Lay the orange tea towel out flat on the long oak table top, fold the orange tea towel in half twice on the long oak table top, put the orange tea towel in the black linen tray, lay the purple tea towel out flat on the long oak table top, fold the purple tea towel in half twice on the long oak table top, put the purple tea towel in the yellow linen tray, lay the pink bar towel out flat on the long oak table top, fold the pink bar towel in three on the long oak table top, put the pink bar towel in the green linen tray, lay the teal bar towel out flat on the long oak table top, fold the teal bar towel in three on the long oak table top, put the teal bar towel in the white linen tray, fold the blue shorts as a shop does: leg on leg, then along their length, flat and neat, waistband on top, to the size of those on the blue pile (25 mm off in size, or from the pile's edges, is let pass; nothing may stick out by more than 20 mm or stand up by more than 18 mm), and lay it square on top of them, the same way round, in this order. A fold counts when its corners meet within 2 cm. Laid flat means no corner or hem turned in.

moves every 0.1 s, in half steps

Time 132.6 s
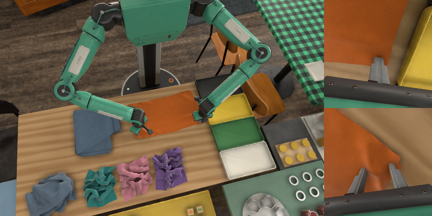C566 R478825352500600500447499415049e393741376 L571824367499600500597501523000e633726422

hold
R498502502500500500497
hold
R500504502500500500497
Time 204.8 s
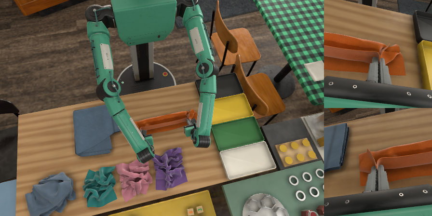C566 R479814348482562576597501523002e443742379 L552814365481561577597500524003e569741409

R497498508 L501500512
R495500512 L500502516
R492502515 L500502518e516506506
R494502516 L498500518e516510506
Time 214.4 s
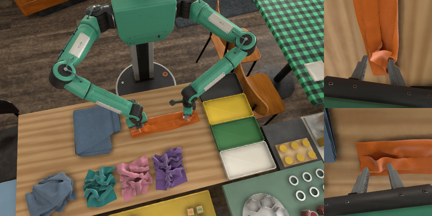C566 R476813354500600499593500538040e400710379 L548809370503599490510510599044e614717431

R497500512500486500500 L504514480526514505500
L503508488516510504500
hold
R500498502
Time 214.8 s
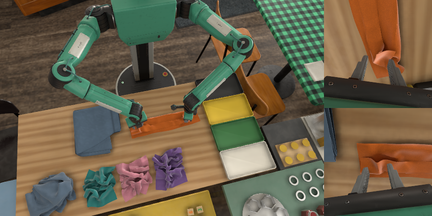C566 R476813355500600499591500542040e399710379 L549811368500600500515500599044e611720428

hold
R500502502 L500500502
R500514500 L498516502
R502528500500498500500 L498532500
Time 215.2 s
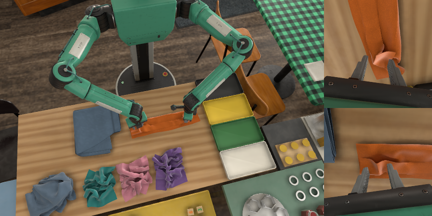C566 R476815355500600499591500542040e399711379 L548813368500600499515500599044e610720428

R502534500e519520494 L500540500
R500532502 L500536500e489518491
R498518502 L500522502500498500500
R498504502500500500500 L500504502
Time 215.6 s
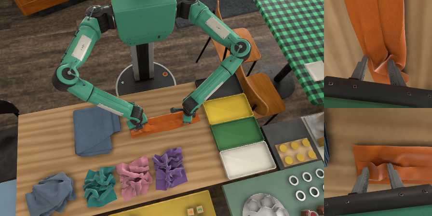C566 R476821355500600500590500543040e401714378 L548820368500600500514500599044e609724426

L500498502500500500500
R500498502 L500498502
hold
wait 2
R500498502500500500497 L500498502500500500497
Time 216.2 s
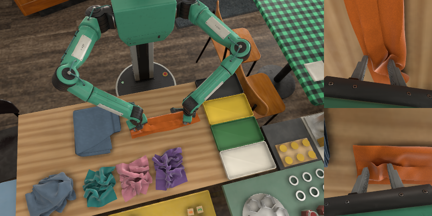C566 R476821355500600500590500543040e401714378 L548820368500600500515500599044e609724426

hold
R500498502500500500497 L500498502500500500497
hold
R500498502500500500497 L500498502500500500497
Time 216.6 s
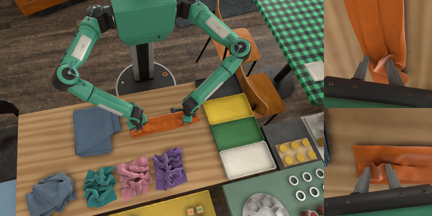C566 R476821355500600500590500543034e401714378 L548820368500600500515500599038e609724426

hold
R500498502500500500497 L500498502500500500497
hold
R500498502498500500497 L500498502500500500497
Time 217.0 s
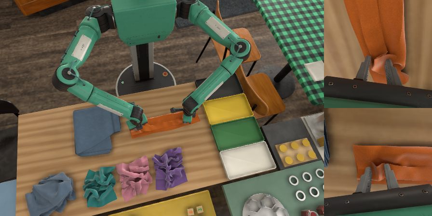C566 R476821355500600500590500543028e401714378 L548820368500600500515500599032e609724426

hold
R500498502500500500497 L500498502498500500497
hold
R500498502500500500497 L500498502500500500497
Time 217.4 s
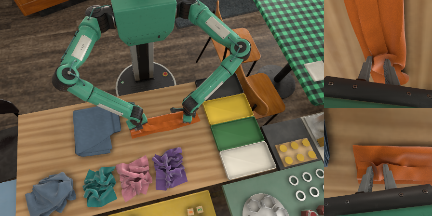C566 R476821355500600500590500543022e402714378 L548820368500600499515500599026e609724427

hold
R500498502500500500497 L500498502500500500497
hold
R500498502500500500497 L500498502500500500497
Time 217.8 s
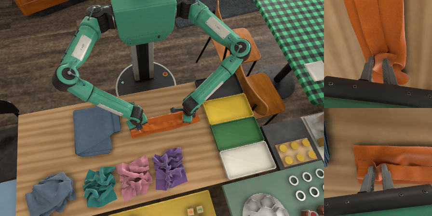C566 R476821355500600500590500543016e402714378 L548820368500600500515500599020e609724426

hold
R500498502500500500497 L500498502500500500497
hold
R500498502500500500497 L500498502500500500497
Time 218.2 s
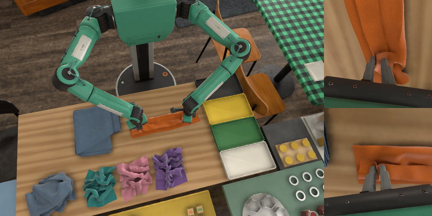C566 R476821355500600500590500543010e402714378 L548820368500600500515500599014e609724426

hold
R500498502500500500497 L500498502500500500497
hold
L500498502500500500497
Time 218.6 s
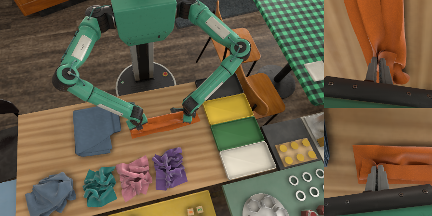C566 R476821355500600500590500543002e402714378 L548820368500600500515500599006e609724426

hold
hold
R498498502498500500508
hold
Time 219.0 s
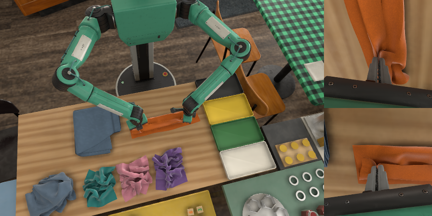C566 R476821355500600500590500543003e401714378 L548820368500600500515500599003e609724426

R500498502 L500498502500500500508
hold
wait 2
R500498502500500500504 L500498502498500500504
hold
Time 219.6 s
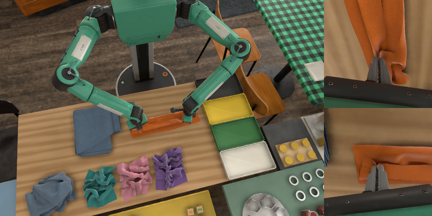C566 R476821355500600499590500543002e401714378 L548820368500600500515500599003e609724427

hold
hold
hold
R499494512500502500500 L499494512500512500500
R498488522500506500500e490508501 L498488522500524500500
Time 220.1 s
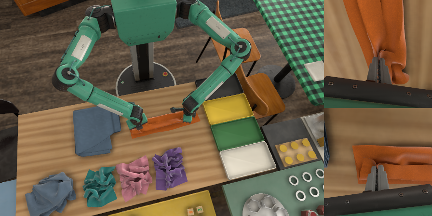C566 R476821355500600500590500543002e401714378 L548820368500600500518500598003e609724427

R497486526500508500500e484512502 L499486528500530500500
R497486526500508500500e486512503 L499486528500532500500
R498488524500506500500 L499490528502530498500
R498486522500506500500 L501488526502530498500
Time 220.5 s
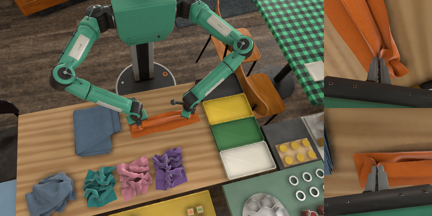C566 R476818360500600499593500538002e397715379 L548817374500600500540500592003e612721429

R498486524500508502500 L501488526500530500500
R497488526500508502500 L501486528500530500500
R497492530500508500500 L499490532500532500500
R495498534500508500500 L498496538500534500500
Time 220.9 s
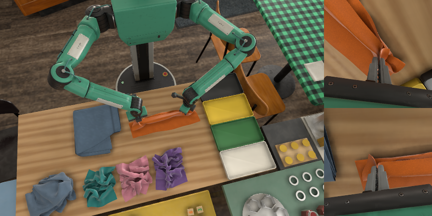C566 R475816366500600499595500533002e396713379 L548815380500600499560501580003e615720432

R494500536500506500500 L498500540500534498500
R494498536500506502500 L500500540500534498500
R494498536500508502500 L500500540502536500500
R494500538500508502500 L498500542502536500500
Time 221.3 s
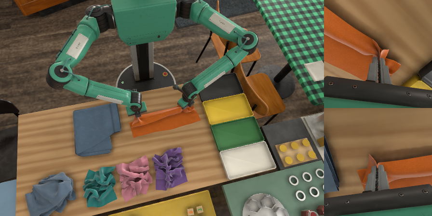C566 R475816373500600499596500528003e395713380 L548815388499600500578501562003e618719435

R494500538500508500500 L498502542500536498500e505494507
R492500535500508500500 L500502542500534498500e505492507
R490502537 L498504544500528498500
R490506541 L495506548500522498500
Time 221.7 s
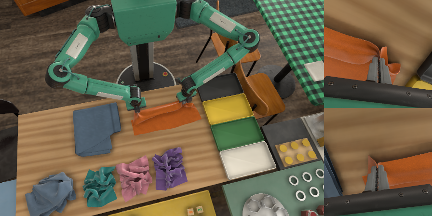C566 R474816381501600500597499524003e394713380 L547815396499600499591501541003e620718437

R488510543e506502499 L497510550502520498500
R488510543 L499510550502518498500
R488508543 L497510550500518498500
R490508541 L495508546500516498500
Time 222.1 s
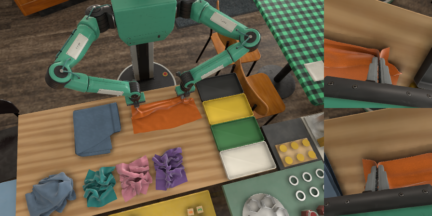C566 R472818390501600500597499524003e394714380 L546818406499600499596501528003e622719439

R493504525 L499504530500510498500
R497500510
hold
hold
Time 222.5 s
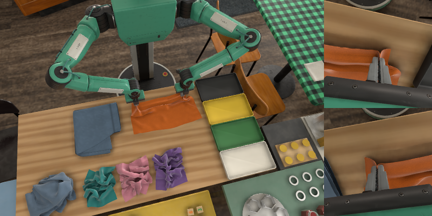C566 R472819393501600500597500524002e394714380 L545818410500600499597500524003e622720440

hold
R497504512 L497504514
R494508523e496520500 L496508524
R491510529e486536503 L495510530
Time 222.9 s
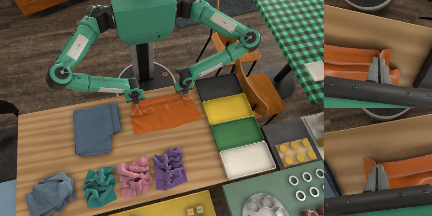C566 R471820396500600500597500524002e393716380 L545819412500600499597500524003e622720440

R491510529e488536503 L493512531
R491510529 L491512531
R493508527 L493508527
R494508520 L496506520
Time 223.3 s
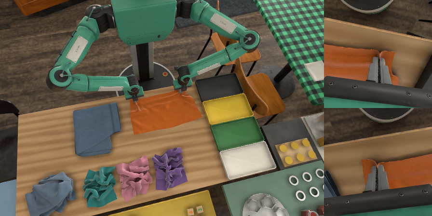C566 R470822401501600500597500524002e391721380 L543822418500600499597500524003e622723440

R497502508
hold
hold
R498508502 L502510504
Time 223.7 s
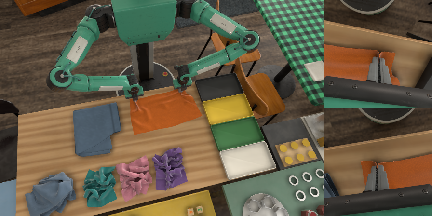C566 R470823402500600500597500524002e391722380 L543822419500600499597500524003e622723440

R498518502 L501520506
R498516502 L501518506
hold
hold
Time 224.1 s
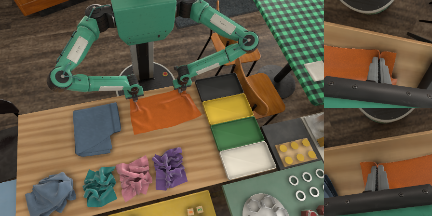C566 R470824402501600499597499524002e392723380 L543824419500600499597500524002e622725440

hold
hold
hold
R488510501502500502539 L509506507502502500539
R478508500 L517506512e509496511
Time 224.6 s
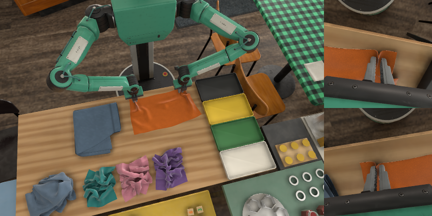C566 R468825402500600500597500524017e391723380 L544824420500600500597500523021e623725440

R472508497 L521504512500500500500e513494515
R474504499e471510511 L519504510
R482504500e479510508 L513504507
Re492508503
